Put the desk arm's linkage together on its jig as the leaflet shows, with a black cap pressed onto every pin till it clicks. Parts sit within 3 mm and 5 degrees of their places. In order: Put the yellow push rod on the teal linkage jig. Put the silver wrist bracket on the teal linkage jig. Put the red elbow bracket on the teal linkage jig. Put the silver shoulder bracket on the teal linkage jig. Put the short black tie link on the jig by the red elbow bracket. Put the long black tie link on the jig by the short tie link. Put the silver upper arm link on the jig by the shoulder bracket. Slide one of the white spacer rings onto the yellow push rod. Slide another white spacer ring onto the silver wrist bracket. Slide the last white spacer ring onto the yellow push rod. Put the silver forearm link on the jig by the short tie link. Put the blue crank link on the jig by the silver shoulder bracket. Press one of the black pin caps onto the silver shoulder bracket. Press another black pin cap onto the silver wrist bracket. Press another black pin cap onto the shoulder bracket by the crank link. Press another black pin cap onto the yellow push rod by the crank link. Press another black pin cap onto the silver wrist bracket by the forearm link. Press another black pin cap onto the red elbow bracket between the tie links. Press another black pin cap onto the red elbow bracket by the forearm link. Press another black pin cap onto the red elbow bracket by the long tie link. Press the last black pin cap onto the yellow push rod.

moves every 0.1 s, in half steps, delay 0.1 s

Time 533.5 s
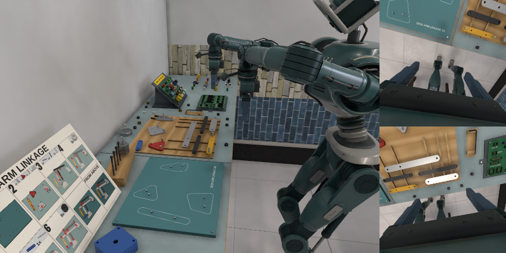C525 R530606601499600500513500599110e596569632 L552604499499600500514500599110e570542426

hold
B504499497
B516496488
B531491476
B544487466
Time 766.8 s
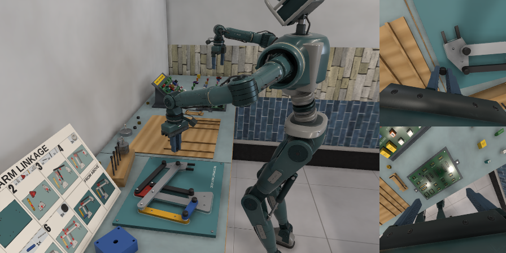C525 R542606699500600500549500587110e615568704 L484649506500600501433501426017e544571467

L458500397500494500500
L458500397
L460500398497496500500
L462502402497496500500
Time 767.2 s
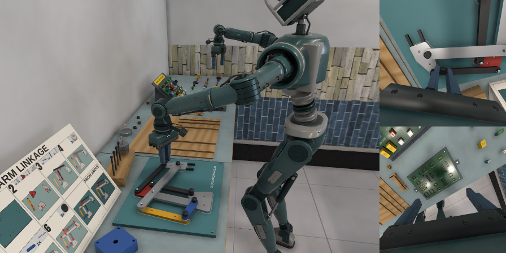C525 R542606699500600500549500587110e615568704 L475649484501600500436501423017e544571467

L463504408499496502500
L467508422500496500500
L473512436500496500500
L483510464
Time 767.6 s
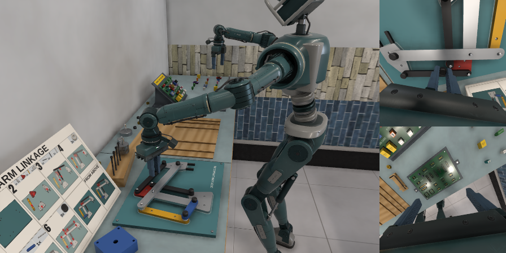C525 R542606699500600501549500587110e615568704 L467651466501600501438501422017e540576471

L494504488
hold
hold
L500506500
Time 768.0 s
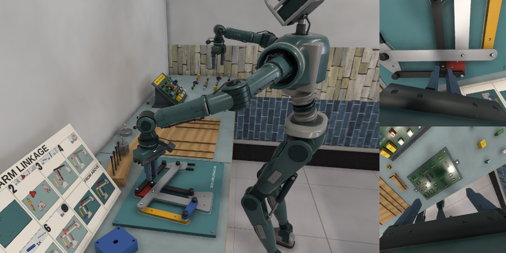C525 R542606699500600501549500587110e615568704 L467651465501600500438500421017e539577472

L500512500499500502500
L499516502
L497514500
L500514500
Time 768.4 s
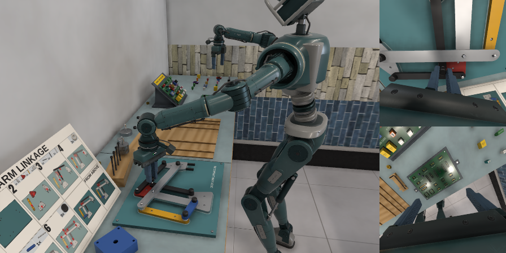C525 R542606699500600501549500587110e615568704 L466655465500600500438500421017e538578472

L500514500
L500512500
L500510500
L500506500
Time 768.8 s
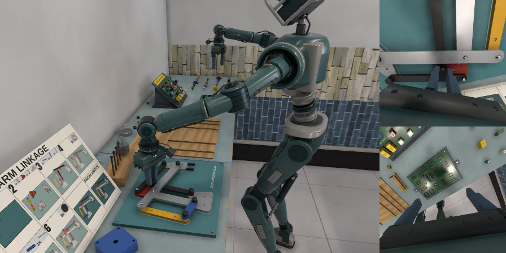C525 R542606699500600501549500587110e615568704 L466657465500600500438500421017e538579473

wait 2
L500510500
L500516500
L500518500
hold
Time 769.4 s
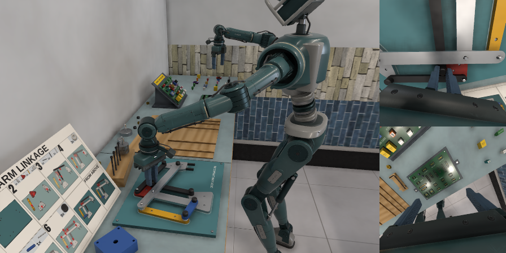C525 R542606699499600500549500587110e615568704 L466657465499600500438499421017e538579473

L499508502
L499500502
L499496502
hold
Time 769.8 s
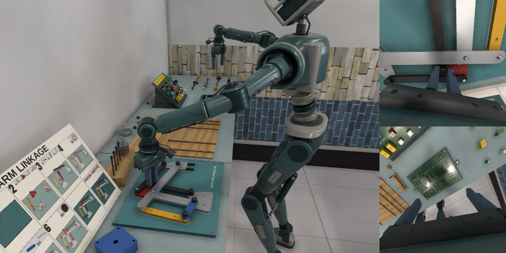C525 R542606699500600501549500587110e615568704 L466657465500600499438500421017e538579473

L500494500
hold
hold
hold
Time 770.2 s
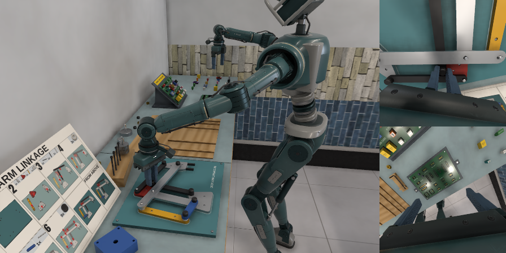C525 R542606699500600501549500587110e615568704 L466657465500600500438500421017e538579473

L500498500
L500500500500500500514
L500500500500500500509
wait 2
L502498501498502499500
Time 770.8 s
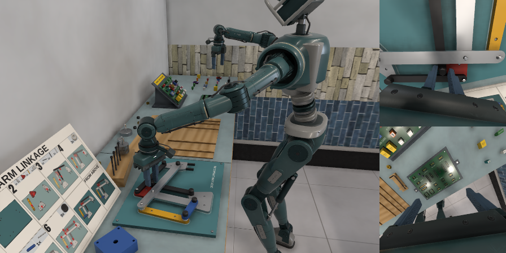C525 R542606699500600501549500587110e615568704 L466657465500600500438500421026e538579473

L504484501498512499500
L507468498498524499506
L512470494497544498500
L515482494495562496500
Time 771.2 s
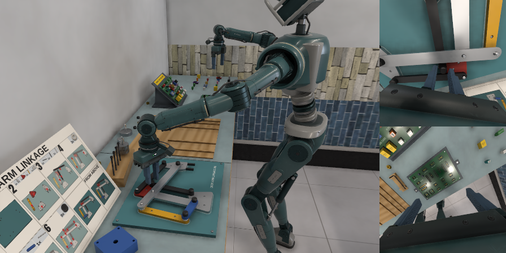C525 R542606699500600501549500587110e615568704 L467652464501600498429499430032e540576471

L516492492495568496500
L516494492495568496500
L516496492494570495500
L515498494492570497500
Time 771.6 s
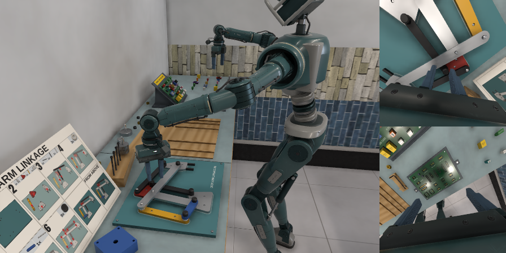C525 R542606699500600501549500587110e615568704 L471650463501600494404500473032e543573469

L515498491493570499500
L515496491494570501500
L515496494494568501500
L514496495494568501500
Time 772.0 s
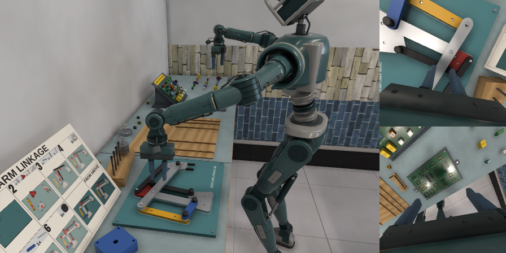C525 R542606699500600501549500587110e615568704 L474650461497599489403500525032e547568465

L512498494493568502500
L512498494495566504500
L509498495496552502500e519486489
L507498498497534500500
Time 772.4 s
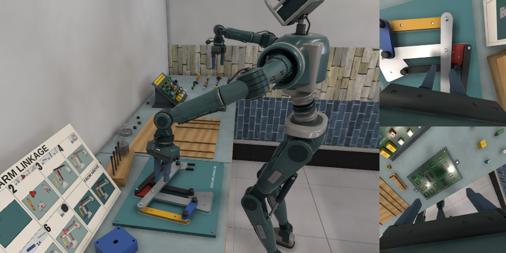C525 R542606699500600500549500587110e615568704 L477649460489599488427501568032e552563463

L502498501499518502500
hold
hold
B500500499
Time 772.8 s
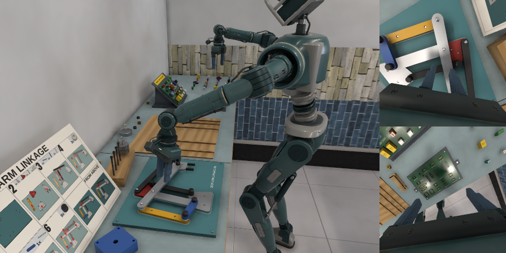C525 R542606699500600501549500587110e615568704 L477649460487598488435501576032e553563462

B500499491
B501498477
L500500500 B502497461
B502496448
